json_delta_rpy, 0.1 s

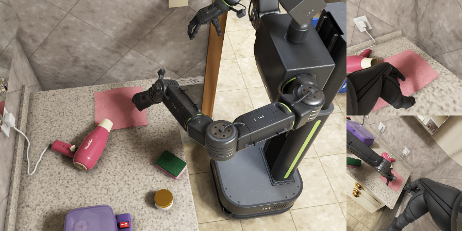R 337 -86 302, 0 0 -100, 100 0 0, 81, tips 13 -10 103, 18 89 104, 3 90 105, -11 90 102, -24 88 86. L 574 -40 35, -9 -42 -90, -100 1 9, 28, tips 12 -11 104, 12 -67 105, 5 -37 63, -8 -34 56, -18 -33 51. Camera 582 814 1128, -8 -57 -82, -99 15 0

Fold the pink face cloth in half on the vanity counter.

{"left": {"position": {"x": 0.6, "y": -0.2, "z": -5.5}}}
